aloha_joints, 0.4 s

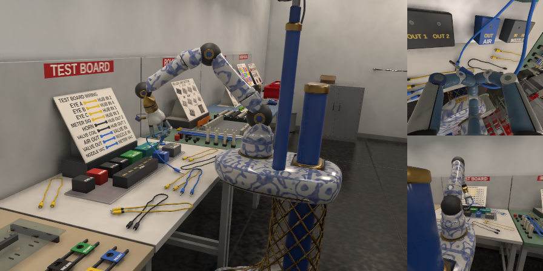R joints -12 36 4 91 -22 74 142, 497 28 165, -22 -40 -89, -40 -80 45, 1, tips 0 -8 131, 8 2 136, -9 1 135. Torso joints 587. Base. Camera -202 1513 597, 31 -92 -25, -94 -33 5
[-0.203, 0.634, 0.072, 1.589, -0.391, 1.285, 2.485, 0.01, 0.000, -0.008, 0.131, 0.008, 0.002, 0.136, -0.009, 0.001, 0.135, 0.587, 0.000, 0.000, 0.000]

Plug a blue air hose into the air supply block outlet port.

[-0.190, 0.916, -0.049, 1.230, -0.497, 1.514, 2.427, 0.05, 0.000, 0.002, 0.124, -0.016, -0.009, 0.114, 0.013, -0.008, 0.115, 0.587, 0.000, 0.000, 0.000]
